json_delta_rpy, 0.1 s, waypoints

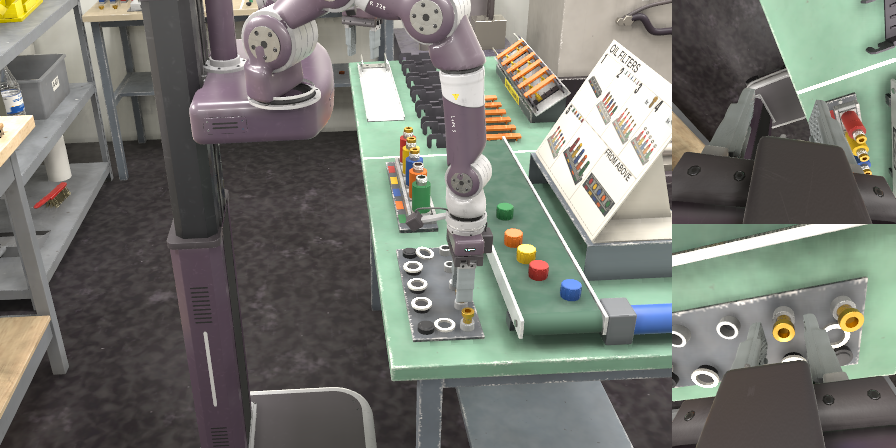R 362 -346 909, -1 1 -100, -1 -100 -1, 39. L 245 476 1110, 0 1 -100, 84 -54 0, 57. Base. Camera 118 -1517 1683, 2 88 -47, 100 -4 -4

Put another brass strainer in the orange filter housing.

{"right": {"position": {"x": -0.3, "y": -0.1, "z": -0.5}, "rotation": {"roll": -0.3, "pitch": 0.1, "yaw": 0.4}, "grip": 0.00}, "left": {"position": {"x": -0.3, "y": 0.0, "z": 0.4}}, "base": {"forward": -0.1, "left": -0.1, "turn_left": 0.0}}
